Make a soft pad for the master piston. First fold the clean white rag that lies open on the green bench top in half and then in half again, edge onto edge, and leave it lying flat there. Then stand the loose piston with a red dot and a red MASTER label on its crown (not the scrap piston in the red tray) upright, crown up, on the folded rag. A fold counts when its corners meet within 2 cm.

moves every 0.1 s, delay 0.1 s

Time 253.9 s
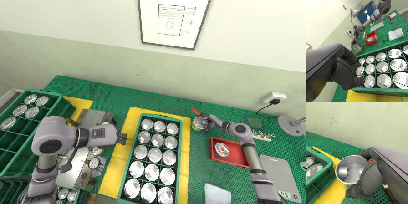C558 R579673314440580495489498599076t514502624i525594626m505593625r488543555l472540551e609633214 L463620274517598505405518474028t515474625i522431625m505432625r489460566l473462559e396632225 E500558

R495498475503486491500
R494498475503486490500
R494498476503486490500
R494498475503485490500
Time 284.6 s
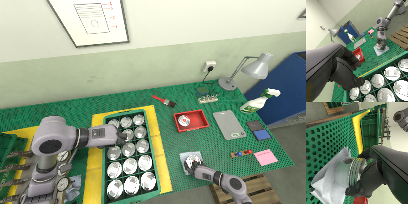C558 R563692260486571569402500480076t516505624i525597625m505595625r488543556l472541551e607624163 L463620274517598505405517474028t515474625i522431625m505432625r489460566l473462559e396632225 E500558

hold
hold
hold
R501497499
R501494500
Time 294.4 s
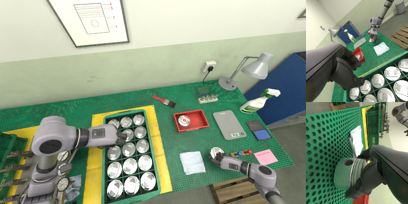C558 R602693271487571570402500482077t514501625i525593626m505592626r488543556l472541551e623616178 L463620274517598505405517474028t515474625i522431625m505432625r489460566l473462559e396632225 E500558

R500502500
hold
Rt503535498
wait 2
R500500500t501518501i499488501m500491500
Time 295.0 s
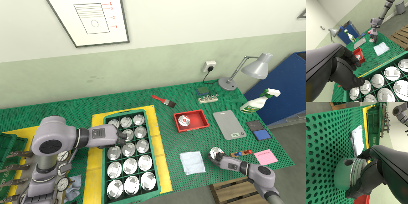C558 R602694271488571570402500482076t514501625i525593626m505592626r488543556l472541551e622617178 L463620274517598505405517474028t515474625i522431625m505432625r489460566l473462559e396632225 E500558

Rt499500500i500499500m500500501
Rt500499500i500501500m500501500
hold
Rt500500501i500501500m500501499
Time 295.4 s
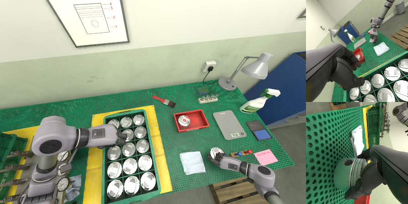C558 R602694271488571570402500482081t514498625i525595626m505594626r488543556l472541551e622617178 L463620274517598505405517474028t515474625i522431625m505432625r489460566l473462559e396632225 E500558

Rm500501500
Rt499497500i500505500m500505500
Rt500494498i501508499m500513499r500498505l500499504
Rt501492497i501509498m500513499r500499505
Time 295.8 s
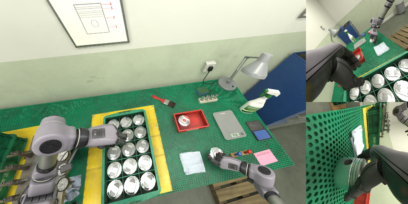C558 R602693271488571570402500482088t514495625i525599626m505597626r488543556l472541551e622617178 L463620274517598505405518474028t515474625i522431625m505432625r489460566l473462559e396632225 E500558

Rt501493498i501505499m500507499r500499505l500499504
Rm500501500r500499505l500499504
Rt500499500r500499505l500499504
Rl500499504
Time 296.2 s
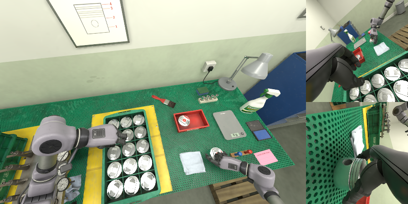C558 R602694271488571570402500482096t515487623i526606624m505607625r489541563l473539556e622617178 L463620274517598505405518474028t515474625i522431625m505432625r489460566l473462559e396632225 E500558

Rl500499502
Rl500499501
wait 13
R501495498498500500500
R502485494495500499500
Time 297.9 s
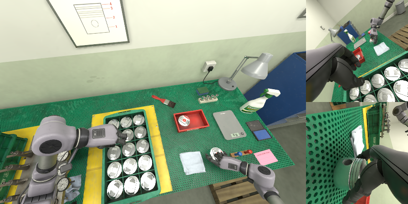C558 R602693271488571569402500482096t515488623i526606624m505607625r489540566l473538559e622617178 L463620274517598505405517474028t515474625i522431625m505432625r489460566l473462559e396632225 E500558

R502475491492500498500
R501467488489500498500
R493469487487500497500
R479481487485501494500
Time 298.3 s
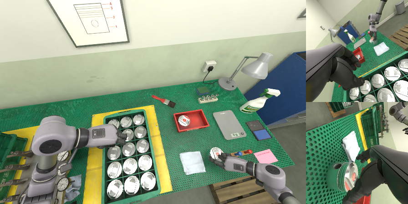C558 R603683267490580559402501483096t515488623i526606624m505607625r489540566l473538559e633600180 L463620274517598505405518474028t515474625i522431625m505432625r489460566l473462559e396632225 E500558

R467490488485502493500e516461532
R467496490488502494500e501500507
R475499493490502495500e493525490
R479501493491502495500
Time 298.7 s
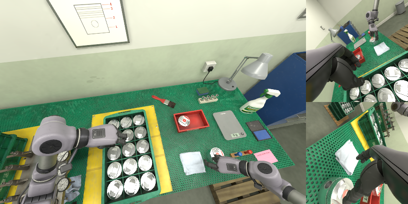C558 R591679261499590543401507484096t515488623i526606624m505607625r489540566l473538559e641584191 L463620274517598505405517474028t515474625i522431625m505432625r489460566l473462559e396632225 E500558

R476502494492501495500
R467504491493501495500
R460508488498501496500
R457512485508500499500
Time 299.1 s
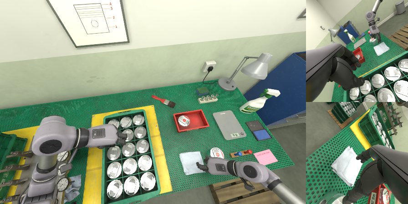C558 R580681258507594534402513485096t515488623i526606624m505607625r489540566l473538559e635599185 L463620274517598505405517474028t515474625i522431625m505432625r489460566l473462559e396632225 E500558

R460515485514498501500
R468517486515498502500
R479517491513498502500
R491517495509498502500
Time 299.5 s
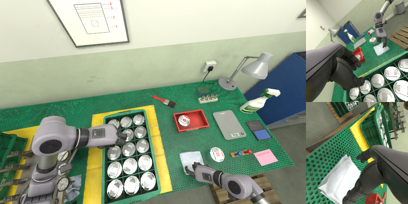C558 R565687253506586551402514486096t515488623i526606624m505607625r489540566l473538559e622613171 L463620274517598505405517474028t515474625i522431625m505432625r489460566l473462559e396632225 E500558

R499513497506499501500
R501507499
hold
hold
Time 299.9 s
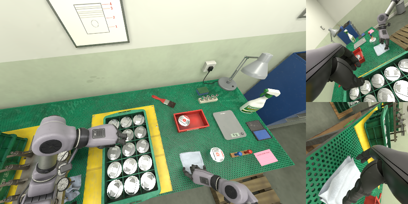C558 R563691252504582557402514486096t515488623i526606624m505607625r489540566l473538559e615617164 L463620274517598505405517474028t515474625i522431625m505432625r489460566l473462559e396632225 E500558

hold
R500505500
R500510501
R500512501
R500510500
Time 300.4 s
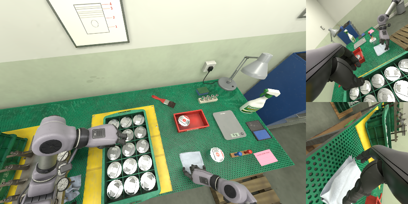C558 R563693252504582557402514486096t515488623i526606624m505607625r489540566l473538559e613619163 L463620274517598505405517474028t515474625i522431625m505432625r489460566l473462559e396632225 E500558

R501507500
R501505500
hold
hold
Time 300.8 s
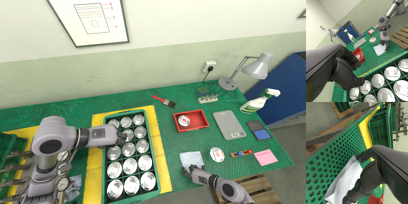C558 R564697252504582557402514486096t515488623i526606624m505607625r489540566l473538559e610622163 L463620274517598505405517474028t515474625i522431625m505432625r489460566l473462559e396632225 E500558

hold
R500500498
R500500497
R501500496
R501500496
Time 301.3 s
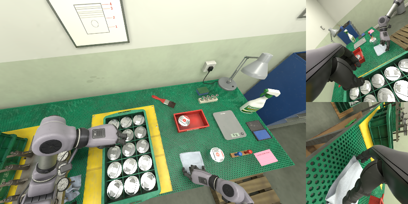C558 R564697251504582557402514486096t515488623i526606624m505607625r489540566l473538559e610621162 L463620274517598505405518474028t515474625i522431625m505432625r489460566l473462559e396632225 E500558

hold
hold
hold
R500500498
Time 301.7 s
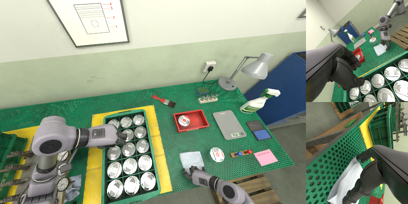C558 R564697250504582557402514486096t515488623i526606624m505607625r489540566l473538559e610621162 L463620274517598505405518474028t515474625i522431625m505432625r489460566l473462559e396632225 E500558

R501501496
R501501496
R501500496
hold
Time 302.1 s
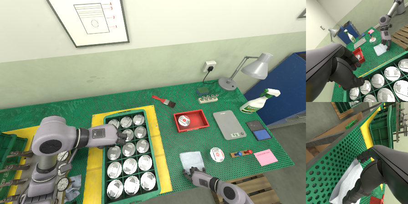C558 R564697249504582557402514486096t515488623i526606624m505607625r489540566l473538559e610620161 L463620274517598505405518474028t515474625i522431625m505432625r489460566l473462559e396632225 E500558

hold
R499498501
R499496500
R499492500
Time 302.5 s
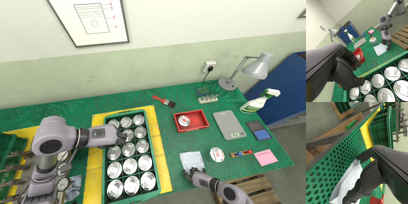C558 R564696249504582557402514486096t515488623i526606624m505607625r489540566l473538559e611619161 L463620274517598505405517474028t515474625i522431625m505432625r489460566l473462559e396632225 E500558

R500488500
R501483501
R502481503
R506480506
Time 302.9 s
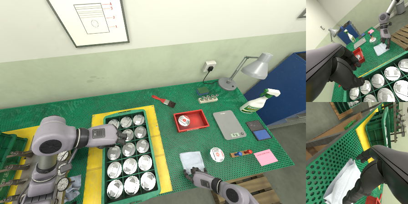C558 R564691249504582557402514486096t515488623i526606624m505607625r489540566l473538559e616615162 L463620274517598505405518474028t515474625i522431625m505432625r489460566l473462559e396632225 E500558

R509482509
R507488507
R503496503
R499500500500500501500
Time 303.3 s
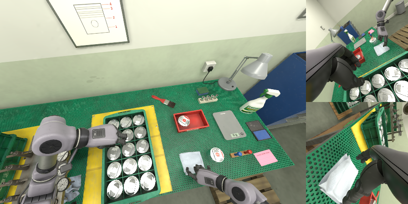C558 R567684252504582557402515486096t515488623i526606624m505607625r489540566l473538559e624608169 L463620274517598505405518474028t515474625i522431625m505432625r489460566l473462559e396632225 E500558

hold
hold
hold
hold
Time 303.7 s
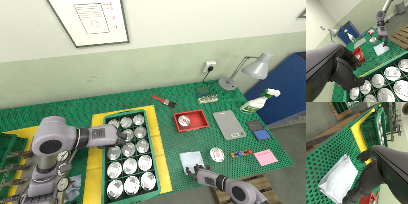C558 R567685252503582557402514486096t515488623i526606624m505607625r489540566l473538559e624608169 L463620274517598505405518474028t515474625i522431625m505432625r489460566l473462559e396632225 E500558

R496506500
R493512501
R491518501
R493520500
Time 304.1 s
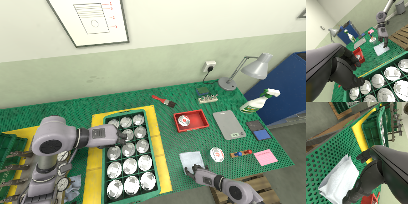C558 R565688252503582557402514486096t515488623i526606624m505607625r489540566l473538559e621612166 L463620274517598505405517474028t515474625i522431625m505432625r489460566l473462559e396632225 E500558

R496518500
R499516500
R500512500
R500508500
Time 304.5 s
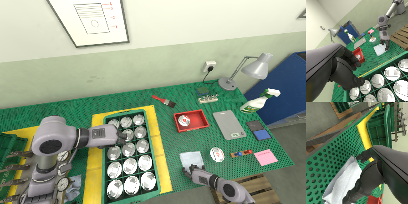C558 R563695252503582557402514486096t515488623i526606624m505607625r489540566l473538559e611620163 L463620274517598505405517474028t515474625i522431625m505432625r489460566l473462559e396632225 E500558

R500505498
R501502495
R501500493
R502500492
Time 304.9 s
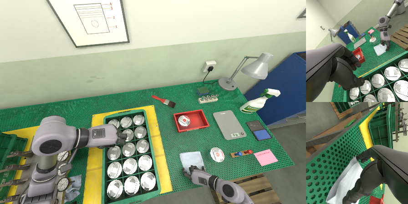C558 R564697251503582557402514486096t515488623i526606624m505607625r489540566l473538559e609622162 L463620274517598505405517474028t515474625i522431625m505432625r489460566l473462559e396632225 E500558

R501500493
R501500493
hold
hold
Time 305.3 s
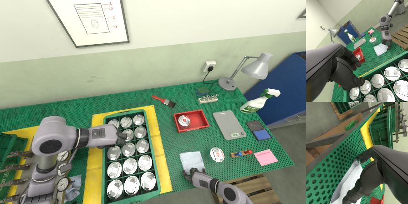C558 R564697248503582557402514486096t515488623i526606624m505607625r489540566l473538559e610619160 L463620274517598505405518474028t515474625i522431625m505432625r489460566l473462559e396632225 E500558

hold
R500498500
R500495500
R500491500
R500488500
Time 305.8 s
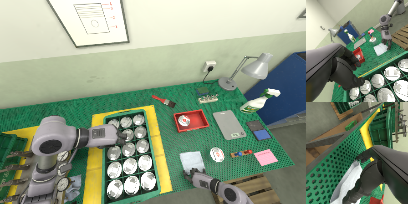C558 R564696248503582557402514486096t515488623i526606624m505607625r489540566l473538559e611618160 L463620274517598505405517474028t515474625i522431625m505432625r489460566l473462559e396632225 E500558

R499484499
R499481500
R500482500
R500487500
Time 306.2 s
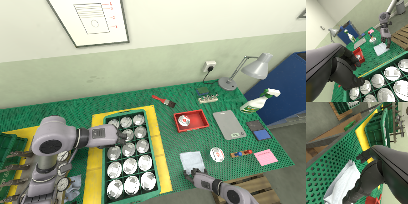C558 R564690248503582557402514486096t515488623i526606624m505607625r489540566l473538559e618613162 L463620274517598505405518474028t515474625i522431625m505432625r489460566l473462559e396632225 E500558

R500493500
hold
hold
hold
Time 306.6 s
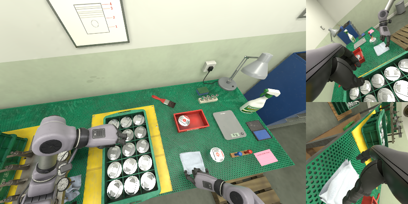C558 R564686248503582557402514486096t515488623i526606624m505607625r489540566l473538559e622609165 L463620274517598505405518474028t515474625i522431625m505432625r489460566l473462559e396632225 E500558

R506496507500500501500
R513492516500499502500
R521488525499498504500
R527486529499498505500
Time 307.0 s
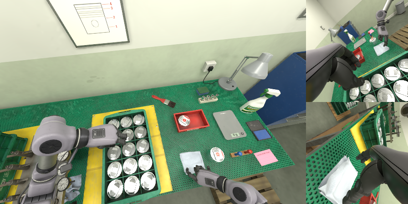C558 R567684252501582557402512485096t515488623i526606624m505607625r489540566l473538559e624607168 L463620274517598505405518474028t515474625i522431625m505432625r489460566l473462559e396632225 E500558

R533486530501498506500
R540489528503498506500
R545494521506499505500
R548500514509500504500
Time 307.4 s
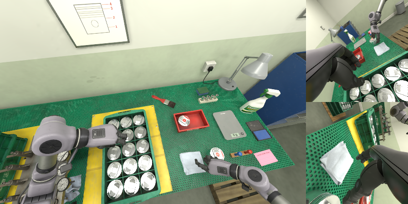C558 R581678264491581557402503482096t515488623i526606624m505607625r489540566l473538559e633600178 L463620274517598505405518474028t515474625i522431625m505432625r489460566l473462559e396632225 E500558

R545504508510501503500
R541505505510501502500
R529504503508500501500
R521503502505500501500
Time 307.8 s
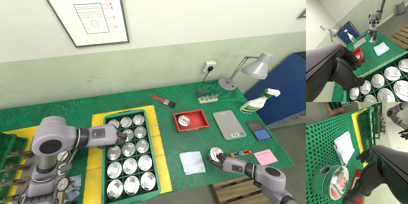C558 R599679268488573567402500482096t515488623i526606624m505607625r489540566l473538559e636593181 L463620274517598505405518474028t515474625i522431625m505432625r489460566l473462559e396632225 E500558

R510502501
hold
R500501500
hold
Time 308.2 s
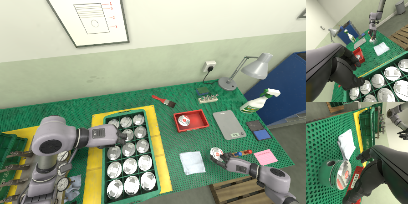C558 R603679268487571569402500482096t515488623i526606624m505607625r489540566l473538559e636593180 L463620274517598505405518474028t515474625i522431625m505432625r489460566l473462559e396632225 E500558

hold
R500505501501500500500
R500511502
R499518504
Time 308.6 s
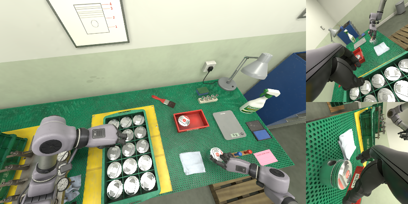C558 R603681268487570570402500482096t515488623i526606624m505607625r489540566l473538559e635596179 L463620274517598505405518474028t515474625i522431625m505432625r489460566l473462559e396632225 E500558

R499522505
R499523505
R499521504499500500500
R499516503
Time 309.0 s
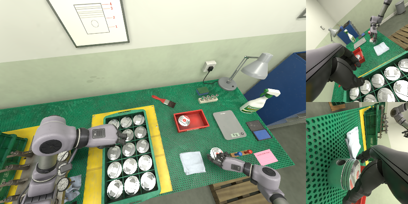C558 R602690270487570570402500482096t515488623i526606624m505607625r489540566l473538559e626611177 L463620274517598505405517474028t515474625i522431625m505432625r489460566l473462559e396632225 E500558

R499511502
hold
hold
R500500500
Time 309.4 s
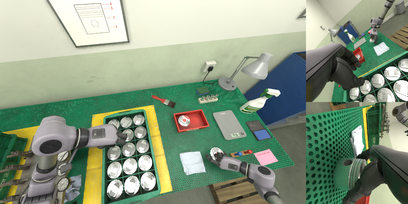C558 R602694271487571570402500482096t515488623i526606624m505607625r489540566l473538559e622617178 L463620274517598505405517474028t515474625i522431625m505432625r489460566l473462559e396632225 E500558

hold
Rt500506502i500498501m500498500
Rt500510501i500495501m500494500
Rt500513501i499492501m500491500
Rt500512500i499491500m500490500
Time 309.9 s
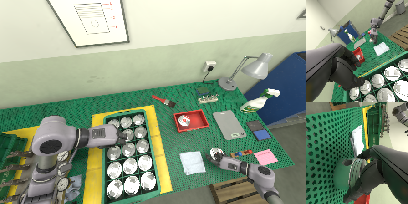C558 R602694271487571570402500482092t515495625i526602625m505603625r489540566l473538559e622617178 L463620274517598505405518474028t515474625i522431625m505432625r489460566l473462559e396632225 E500558

Rt500510500i499490500m500489500
R500500500t500498500i499490500m500489500
Rt500503500i500499500m500499500
Rt501520500i500493501m500495500r500500499l500500499
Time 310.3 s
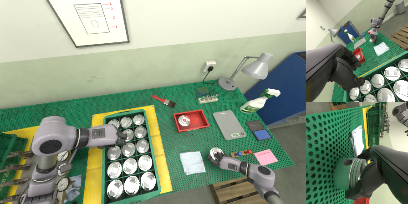C558 R602694271487571570402500482080t515498624i525593625m505592625r489540566l473538559e622617178 L463620274517598505405517474028t515474625i522431625m505432625r489460566l473462559e396632225 E500558

Rt502539497i499488501m500490499r500500497l500500497
Rt503548493i498479501m500482498
Rt503545493m500480498r500500497
Rt503544492i498476500r500500497l500500498
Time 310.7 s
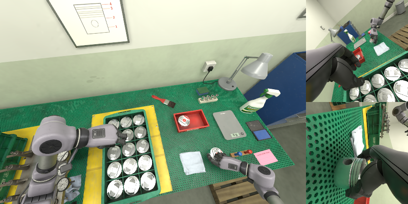C558 R602694271487571570402500482076t514503624i525595625m505594625r489540563l473538556e622617178 L463620274517598505405517474028t515474625i522431625m505432625r489460566l473462559e396632225 E500558

Rm500479497l500500498
Rr500500497l500500498
Rr500501497l500501498
R500499500
R500493500r500501497l500501498
